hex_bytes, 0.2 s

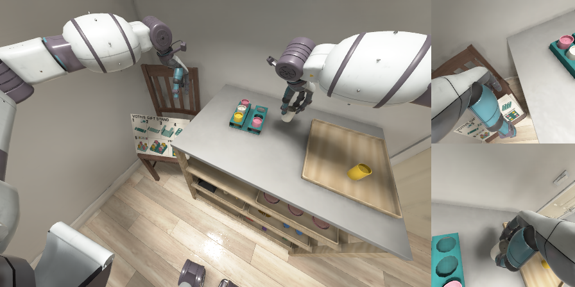R 324 400 500, 0 100 -1, 93 0 37, 36, tips 21 29 153, 30 84 155, 6 86 154. L -168 409 635, -3 92 -39, -23 -38 -90, 68, tips 22 2 154, 22 -118 154, 9 -54 93. Base. Head 22 52. Camera 1376, 0 79 61, 100 0 0

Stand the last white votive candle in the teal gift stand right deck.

9FE6927FD800800800D398008008008008008008008008008008008008008008006F0800800800800800800800800800800800800800800
